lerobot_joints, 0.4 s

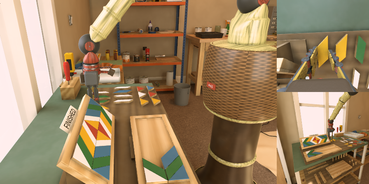R joints 6 53 28 58 0 41 8, 744 -76 46, 0 0 -100, -24 -97 0, 34. Torso joints 373. Base. Camera 837 759 445, -31 -88 -37, -94 34 -1
{"j1.pos": 6.1, "j2.pos": 53.2, "j3.pos": 27.6, "j4.pos": 58.2, "j5.pos": -0.1, "j6.pos": 40.6, "j7.pos": 8.1, "grip.pos": 26, "t1.pos": 373.1, "forward.pos": 0.0, "left.pos": 0.0, "turn_left.pos": 0.0}

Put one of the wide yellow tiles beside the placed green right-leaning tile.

{"j1.pos": 7.5, "j2.pos": 42.7, "j3.pos": 31.8, "j4.pos": 68.2, "j5.pos": 0.5, "j6.pos": 36.9, "j7.pos": 11.1, "grip.pos": 20, "t1.pos": 373.2, "forward.pos": 0.1, "left.pos": 0.1, "turn_left.pos": 0.0}
